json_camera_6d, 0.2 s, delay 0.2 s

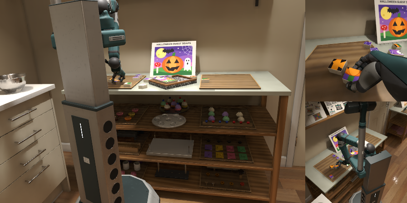R -269 -154 1739, -45 63 63, 69 -21 69, 40, tips 15 19 124, 21 72 126, 4 74 125. Base. Camera 402, -6 -95 -31
{"arm": {"position": [-0.269, -0.154, 1.739], "rotation": [-0.568, -0.748, 0.344, 0.691, -0.207, 0.692], "gripper": 0.040, "thumb": [0.015, 0.019, 0.124], "index": [0.021, 0.072, 0.126], "middle": [0.004, 0.074, 0.125]}, "base": [0.000, 0.000, 0.000]}

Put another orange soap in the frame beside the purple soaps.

{"arm": {"position": [-0.269, -0.161, 1.736], "rotation": [-0.568, -0.748, 0.344, 0.692, -0.207, 0.692], "gripper": 0.024, "thumb": [0.015, 0.026, 0.124], "index": [0.021, 0.066, 0.125], "middle": [0.004, 0.070, 0.125]}, "base": [0.000, 0.000, 0.000]}
